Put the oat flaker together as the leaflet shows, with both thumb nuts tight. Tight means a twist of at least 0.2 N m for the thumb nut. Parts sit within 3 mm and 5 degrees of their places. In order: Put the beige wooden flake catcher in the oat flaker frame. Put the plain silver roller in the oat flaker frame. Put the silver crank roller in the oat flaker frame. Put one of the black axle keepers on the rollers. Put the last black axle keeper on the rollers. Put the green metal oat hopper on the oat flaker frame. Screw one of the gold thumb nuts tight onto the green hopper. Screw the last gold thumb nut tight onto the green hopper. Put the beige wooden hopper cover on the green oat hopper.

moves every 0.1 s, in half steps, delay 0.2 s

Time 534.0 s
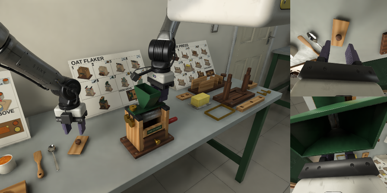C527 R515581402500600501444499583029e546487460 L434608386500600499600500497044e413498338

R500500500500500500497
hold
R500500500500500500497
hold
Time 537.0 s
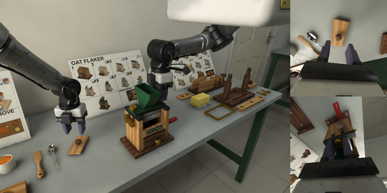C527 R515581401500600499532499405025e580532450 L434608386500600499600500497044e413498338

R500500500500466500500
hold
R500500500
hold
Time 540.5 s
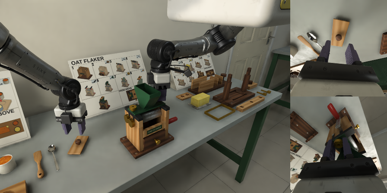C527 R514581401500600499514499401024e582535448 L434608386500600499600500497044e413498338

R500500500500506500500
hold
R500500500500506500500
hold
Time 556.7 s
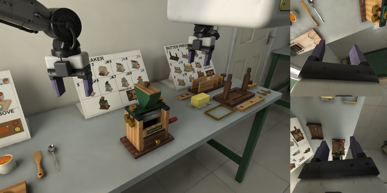C527 R558557435500600499576500435060e635499463 L451557363500600499600499499070e406475305

hold
hold
hold
hold
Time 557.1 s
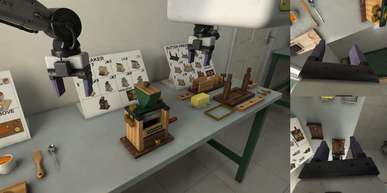C527 R558557435500600499576500435060e635499463 L451557363500600499600500499070e406475305

hold
hold
hold
hold
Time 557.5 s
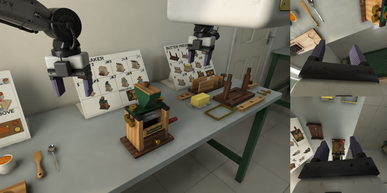C527 R558557435500600499576500435060e635499463 L451557363500600499600500499070e406475305

done
